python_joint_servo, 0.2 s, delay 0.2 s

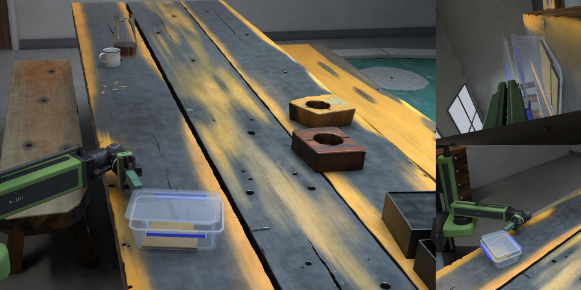R joints 14 21 87 112 -1, 426 -336 90, -58 -81 5, -3 -4 -100, 2. Torso joints 327. Camera -810 -1292 969, 79 44 -43, 51 -86 4
arm.servo_j([0.239, 0.021, 1.513, 1.956, -0.023])
arm.gripper.move(0.002)
torso.move(0.327)

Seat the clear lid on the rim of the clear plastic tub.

arm.servo_j([0.249, 0.019, 1.539, 1.947, -0.011])
arm.gripper.move(0.014)
